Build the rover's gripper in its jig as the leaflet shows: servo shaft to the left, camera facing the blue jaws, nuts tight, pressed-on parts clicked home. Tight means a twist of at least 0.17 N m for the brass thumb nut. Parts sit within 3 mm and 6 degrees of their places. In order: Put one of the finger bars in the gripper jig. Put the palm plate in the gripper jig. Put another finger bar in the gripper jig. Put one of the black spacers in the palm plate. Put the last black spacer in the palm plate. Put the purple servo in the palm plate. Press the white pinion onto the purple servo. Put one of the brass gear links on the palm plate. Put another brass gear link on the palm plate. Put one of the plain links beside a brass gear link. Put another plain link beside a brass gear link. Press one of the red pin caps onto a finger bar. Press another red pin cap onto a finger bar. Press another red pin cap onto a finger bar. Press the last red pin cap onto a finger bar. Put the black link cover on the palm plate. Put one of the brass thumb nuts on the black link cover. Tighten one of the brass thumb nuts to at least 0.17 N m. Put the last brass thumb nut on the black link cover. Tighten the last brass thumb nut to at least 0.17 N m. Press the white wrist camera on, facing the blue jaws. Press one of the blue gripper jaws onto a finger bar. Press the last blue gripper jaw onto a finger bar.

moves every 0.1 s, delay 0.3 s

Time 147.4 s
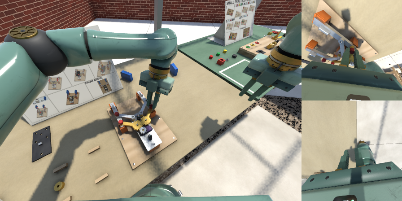C552 R584573311500600500566500425019e632524257 L501589313483594470588500452014e443529305

hold
hold
L500504500
L500501500
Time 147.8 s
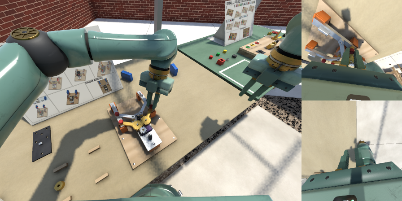C552 R584573311500600500566500425019e632525258 L501590313483594470587500451015e443530305

L500499500
L500497500
hold
hold
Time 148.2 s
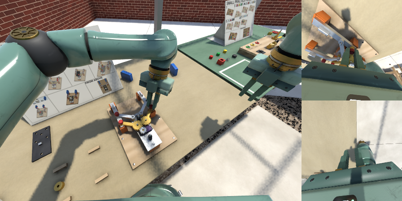C552 R584573311500600500566500425019e632524257 L501590313483594470587500452014e443529305

hold
hold
L500500500
L500502500500500500514
L500502500500500500509
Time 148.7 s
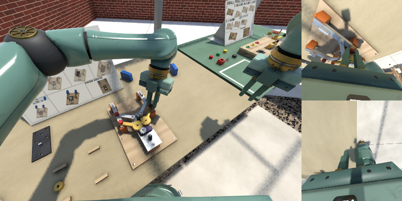C552 R584572311500600500566500425019e632524257 L501589313484594470588500452014e443529305

hold
L500500499
hold
hold
